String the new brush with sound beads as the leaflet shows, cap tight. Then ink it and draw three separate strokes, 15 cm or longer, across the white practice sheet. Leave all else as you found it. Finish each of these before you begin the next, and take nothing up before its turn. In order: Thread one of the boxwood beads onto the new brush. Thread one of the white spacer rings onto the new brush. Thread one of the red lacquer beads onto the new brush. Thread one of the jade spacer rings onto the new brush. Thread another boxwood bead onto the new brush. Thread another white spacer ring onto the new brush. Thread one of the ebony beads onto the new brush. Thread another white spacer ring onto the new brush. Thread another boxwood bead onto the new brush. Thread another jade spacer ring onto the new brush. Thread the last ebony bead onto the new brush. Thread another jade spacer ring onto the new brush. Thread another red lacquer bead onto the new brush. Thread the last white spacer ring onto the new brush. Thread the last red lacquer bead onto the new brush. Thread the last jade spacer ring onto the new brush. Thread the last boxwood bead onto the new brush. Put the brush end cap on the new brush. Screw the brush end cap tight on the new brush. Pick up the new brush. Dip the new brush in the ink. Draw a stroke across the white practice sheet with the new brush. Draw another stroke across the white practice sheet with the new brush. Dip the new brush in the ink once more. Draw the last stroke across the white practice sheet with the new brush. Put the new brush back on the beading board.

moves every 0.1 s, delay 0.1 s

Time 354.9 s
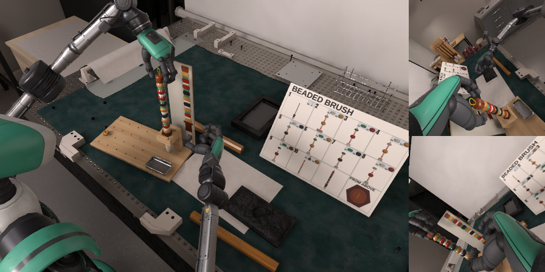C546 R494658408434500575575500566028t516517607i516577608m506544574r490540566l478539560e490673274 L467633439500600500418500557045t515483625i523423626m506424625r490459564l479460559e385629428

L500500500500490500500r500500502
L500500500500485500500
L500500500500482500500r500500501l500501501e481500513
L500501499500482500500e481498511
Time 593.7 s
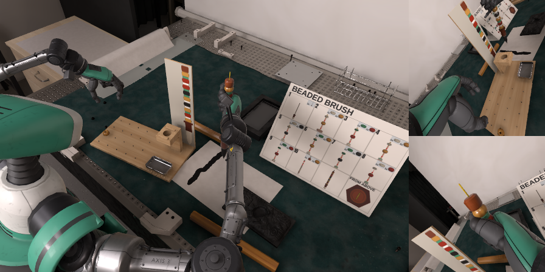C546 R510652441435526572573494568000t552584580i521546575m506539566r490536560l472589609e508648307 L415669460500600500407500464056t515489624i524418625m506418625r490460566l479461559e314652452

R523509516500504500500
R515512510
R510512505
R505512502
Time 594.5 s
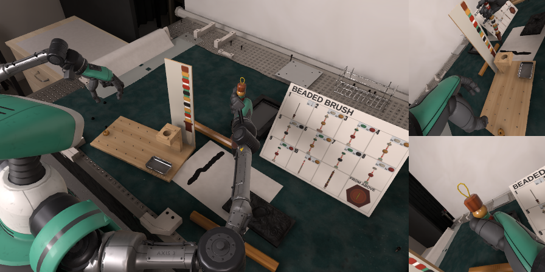C546 R517662445438525574576494565000t552584579i521546575m505539566r490536560l472589609e510654311 L415669460500600500407500464056t515489624i524418625m506418625r490460566l479461559e314652452

R490504490500498499500t498503498
R488500487
R487498486499498500500t498502499
R487498485
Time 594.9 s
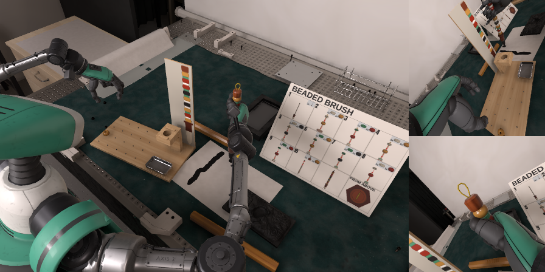C546 R512663440436526573574494567000t552584579i521546575m505539565r490536560l472589609e509655306 L415669460500600500407500464056t515489624i524418625m506418625r490460566l479461559e314652452

R488499486500498500500
R489499486500498500500
R488499486500497500500
R487499486
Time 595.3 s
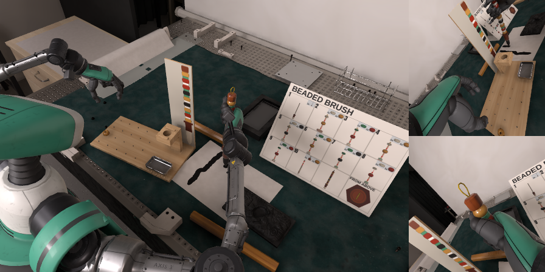C546 R508663434434525571572494569000t553584579i521546575m506539565r490536560l472589609e508655301 L416669460500600500407500464056t515489624i524418625m506418625r490460566l479461559e314652452

R487500487500498499500t498502498
R487499487500498499500
R488500486499498500500
R489500486499498500500
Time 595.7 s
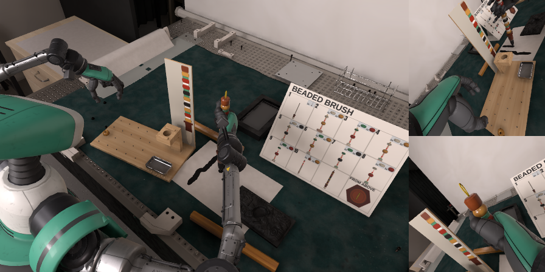C546 R503663430433526570571494570000t553584579i521546576m506539565r490536561l472589609e506656295 L415669460500600500407500464056t515489624i524418625m506418625r490460566l479461559e314652452

R489499485500497500500
R489499485
R489499485500498500500
R489499485499498500500e494498487
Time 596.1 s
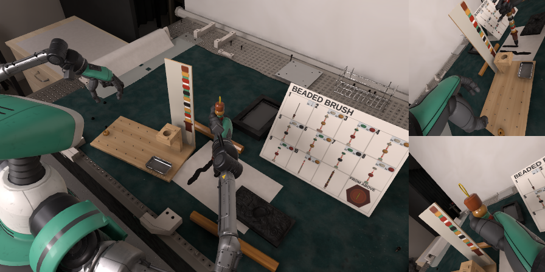C546 R499663424431525568569494572000t553584579i521546576m506539566r490536560l472589609e504657290 L415669460500600500407500464056t515489624i524418625m506418625r490460566l479461559e314652452

R488500486
R487500487500498499500
R488502487500497500500
R489499488
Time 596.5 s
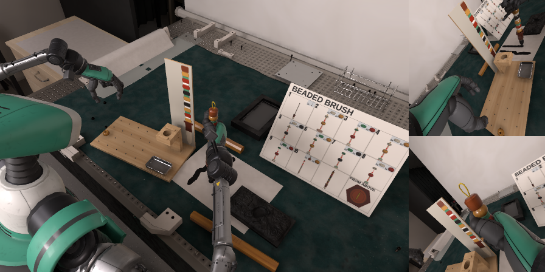C546 R494663418429525566567494574000t553584579i521546575m505539566r490536560l472589609e502657284 L415669460500600500407500464056t515489624i524418625m506418625r490460566l479461559e313651452

R488498487500498499500
R487497486500498499500
R486497486500498500500t497503497
R486499486500498500500t498502498
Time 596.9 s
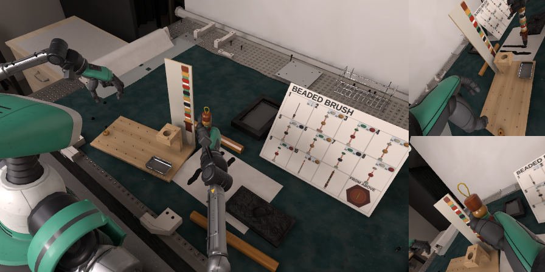C546 R488663412428525564565494576000t552584579i521546575m506539566r490536560l472589609e499658279 L415669460500600500407500464056t515489624i524418625m506418625r490460566l479461559e313651452

R487500487500498500500t498502499
R490497488499498499500t498502499
R493491491499498499500
R496485494
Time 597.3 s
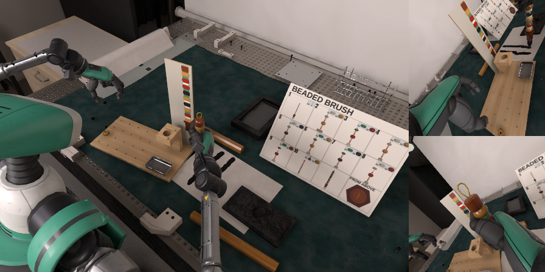C546 R484662408427526563564494577000t553584580i521546576m506539566r490536561l472589609e496659275 L415669460500600500407500464056t515489624i524418625m506418625r490460566l479461559e313651452

R497481496500499500500t497503497
R498483497
R499490498
hold
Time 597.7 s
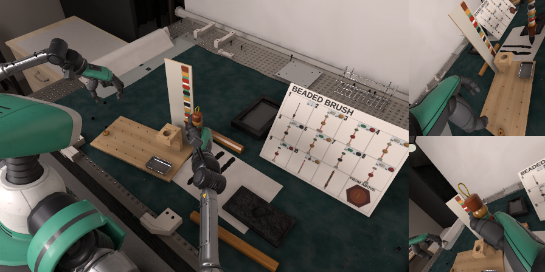C546 R483656407426526562563494577000t552585579i521546576m506539566r490536562l472589609e496659274 L415669460500600500407500464056t515489624i524418625m506418625r490460566l479461559e313651452

hold
Rt498502498
Rt498501499
Rt498502498
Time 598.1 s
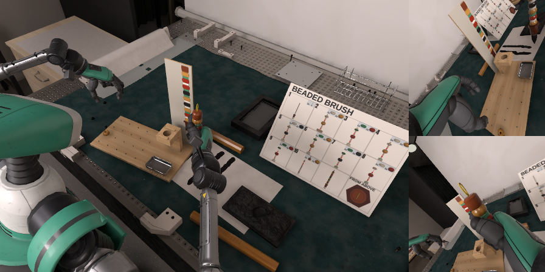C546 R483656407426526562563494577000t552585579i521546575m506540565r490536561l472589609e496659274 L415669460500600500407500464056t515489624i524418625m506418625r490460566l479461559e313651452

Rt498502499r500502496
Rt498502498
hold
Rt498502498
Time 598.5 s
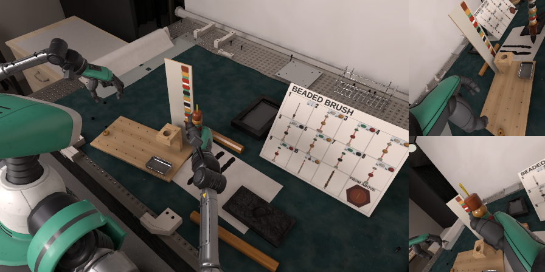C546 R483656407426526562563494577000t552584579i521546576m506539565r490536560l472589609e496659274 L415669460500600500407500464056t515489624i524418625m506418625r490460566l479461559e313651452

Rr500503497
hold
Rt498501499
Rt498502499
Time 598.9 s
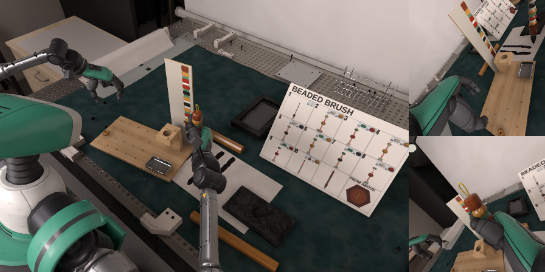C546 R483656407426525562563494578000t552584579i521546576m506539565r490536561l472589609e496659274 L415669460500600500407500464056t515489624i524418625m506418625r490460566l479461559e313651452

Rt498502499
hold
Rt498502498
hold
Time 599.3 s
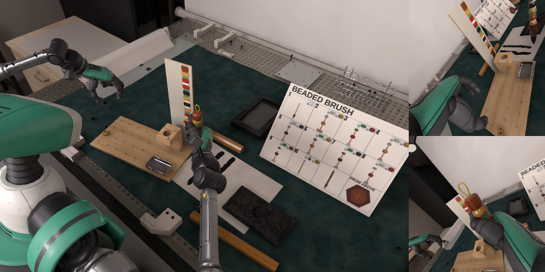C546 R483656407426526562563494577000t552584580i521546575m506539565r490536561l472589609e496659274 L415669460500600500407500464056t515489624i524418625m506418625r490460566l479461559e313651452

hold
hold
hold
hold
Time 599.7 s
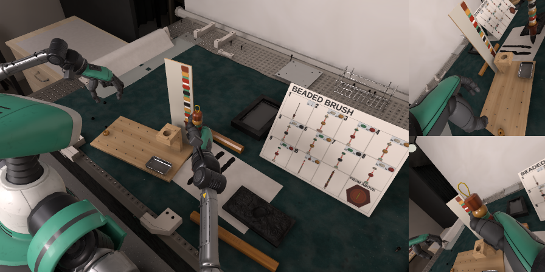C546 R483656407426526562563494577000t552584579i521546575m506539565r490536560l472589609e496659274 L415669460500600500407500464056t515489624i524418625m506418625r490460566l479461559e313651452

Rt498502498
hold
hold
hold
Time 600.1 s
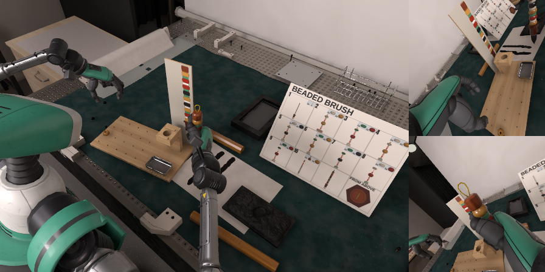C546 R483656407426526562563494577000t552584579i521546575m506539565r490536560l472589609e496659274 L415669460500600500407500464056t515489624i524418625m506418625r490460566l479461559e313651452

hold
hold
hold
hold
